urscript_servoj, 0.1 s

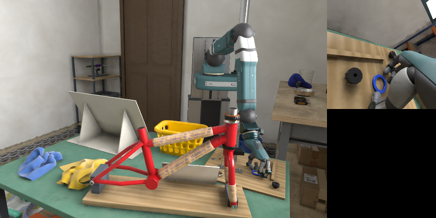R joints -11 66 101 -24 -10, 604 115 746, 3 -10 -99, 94 33 0, 29, tips 16 17 107, 16 77 107, 6 44 74. Torso joints 702. Base. Camera 1470 -212 1234, -97 -6 -26, -6 100 2
servoj([-0.1931, 1.1448, 1.7636, -0.4174, -0.1778])
rq_move(178)
set_thumb([0.016, 0.017, 0.107])
set_index([0.016, 0.077, 0.107])
set_middle([0.006, 0.044, 0.074])
set_torso([0.702])
set_base([0.000, 0.000, 0.0000])

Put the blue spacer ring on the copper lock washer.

servoj([-0.1935, 1.1444, 1.7644, -0.4177, -0.1775])
rq_move(198)
set_thumb([0.017, 0.023, 0.106])
set_index([0.016, 0.072, 0.107])
set_middle([0.006, 0.043, 0.075])
set_base([0.000, 0.000, 0.0002])
